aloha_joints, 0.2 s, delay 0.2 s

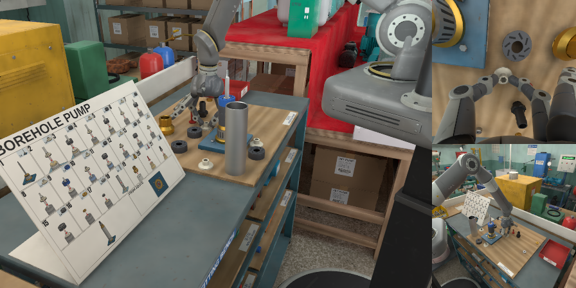R joints -17 50 -7 100 5 33 -39, 618 110 42, 5 2 -100, 86 51 5, 19, tips 0 -23 176, 30 119 162, 0 19 178, -30 125 157. Torso joints 880. Base. Camera -238 860 546, 65 -60 -47, -68 -73 0
[-0.288, 0.871, -0.130, 1.742, 0.096, 0.570, -0.679, 0.12, 0.000, -0.023, 0.176, 0.030, 0.119, 0.162, 0.000, 0.019, 0.178, -0.030, 0.125, 0.157, 0.880, 0.000, 0.000, 0.000]

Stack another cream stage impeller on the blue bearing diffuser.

[-0.288, 0.871, -0.130, 1.742, 0.096, 0.570, -0.679, 0.00, 0.000, -0.019, 0.175, 0.030, 0.118, 0.162, 0.000, 0.011, 0.175, -0.030, 0.118, 0.163, 0.880, 0.000, 0.000, 0.000]
